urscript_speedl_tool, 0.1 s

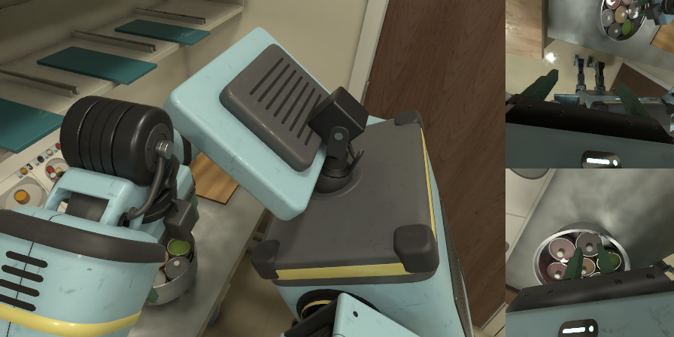R -213 643 561, 0 100 0, 79 0 61, 27. L -95 376 290, 6 98 20, 32 -21 92, 110. Base. Camera 1582, 2 63 78, 100 -4 0

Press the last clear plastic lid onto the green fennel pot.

speedl(in_tool([0.033, 0.057, -0.060, 0.00, 0.00, 0.00]), a=5) # right
rq_move(182) # right
speedl(in_tool([0.000, 0.000, 0.000, 0.00, 0.00, 0.00]), a=5) # left
rq_move(0) # left
set_base([0.000, 0.000, 0.00])
